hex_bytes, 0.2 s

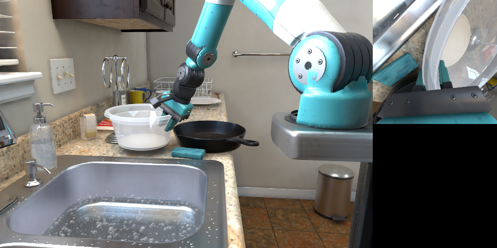R -65 238 943, -41 88 25, -75 -48 45, 18. Camera 501, 0 24 97, 100 0 0

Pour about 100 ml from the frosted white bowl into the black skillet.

8767CF65D800800800FFF
